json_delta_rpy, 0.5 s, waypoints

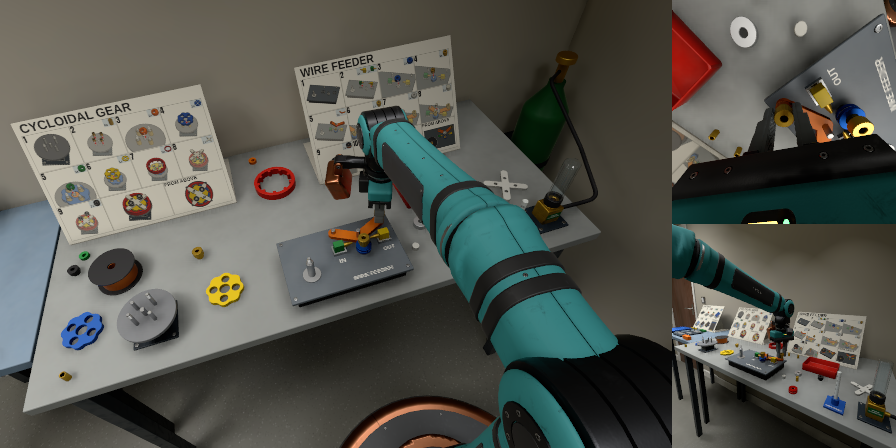R 575 -1 72, 0 0 -100, -95 32 0, 24. Camera 16 186 734, 64 -10 -76, -22 -97 -6

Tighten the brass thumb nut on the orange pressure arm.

{"arm": {"position": {"x": 0.7, "y": -0.7, "z": -0.2}, "rotation": {"roll": -0.5, "pitch": -0.2, "yaw": -70.3}, "grip": 0.00}}
